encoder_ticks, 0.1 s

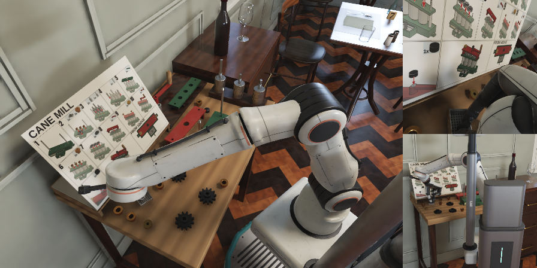R joints -61 22 91 -64 89 83, 449 435 40, -1 0 -100, 82 -57 0, 0, tips 21 48 176, 23 77 178, 9 63 90, -14 59 80, -31 59 73. Torso joints 379. Camera -29 578 792, 53 -43 -73, -63 -78 0
1350,2300,3089,1317,3065,2990,0,21,48,176,23,77,178,9,63,90,-14,59,80,-31,59,73,379

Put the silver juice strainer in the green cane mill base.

1354,2277,3094,1314,3069,2960,0,22,55,174,25,68,176,9,63,89,-15,60,80,-30,59,73,379
